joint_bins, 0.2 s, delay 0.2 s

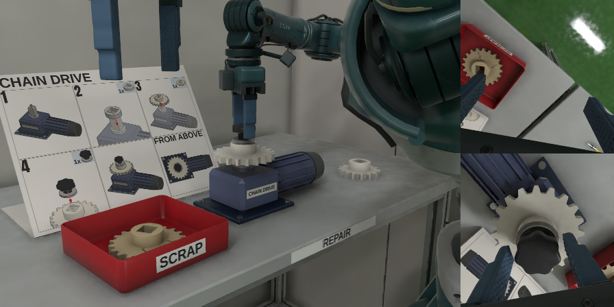R joints 87 47 -79 122 -87 99 -143, 373 -164 1007, 0 0 -100, -61 79 0, 56. L joints -23 131 47 118 130 -86 51, 348 229 1153, 0 0 -100, 0 100 0, 110. Torso joints 401. Base. Camera 75 676 1183, 35 -90 -25, -93 -36 -1

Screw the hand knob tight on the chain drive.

128 128 128 128 128 128 128 75 128 128 128 128 128 128 128 255 128 128 128 128
